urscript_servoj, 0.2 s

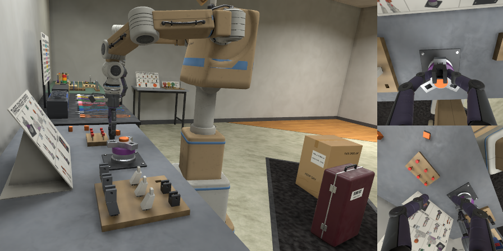R joints 88 22 -90 92 -76 -4 8, 428 -123 243, 10 20 -97, -88 48 1, 47, tips 0 -32 146, 0 32 147. L joints 86 6 -112 72 -67 2 -101, 422 131 140, 1 0 -100, 21 -98 0, 21, tips 0 19 145, 0 -19 146. Torso joints 664. Base. Camera 354 1137 422, -23 -94 -24, -97 22 8
servoj([1.5277, 0.3839, -1.5627, 1.6045, -1.3329, -0.0716, 0.1331]) # right
rq_move(160) # right
set_thumb([0.000, -0.032, 0.146]) # right
set_index([0.000, 0.032, 0.147]) # right
servoj([1.4945, 0.1090, -1.9612, 1.2520, -1.1625, 0.0389, -1.7657]) # left
rq_move(212) # left
set_thumb([0.000, 0.019, 0.145]) # left
set_index([0.000, -0.019, 0.146]) # left
set_torso([0.664])
set_base([0.000, 0.000, 0.0000])

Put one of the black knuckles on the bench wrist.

servoj([1.4938, 0.1167, -1.9599, 1.2651, -1.1624, 0.0330, -1.7611]) # left
rq_move(242) # left
set_thumb([0.000, -0.009, 0.131]) # left
set_index([0.000, 0.021, 0.123]) # left
set_base([0.000, 0.000, -0.0004])
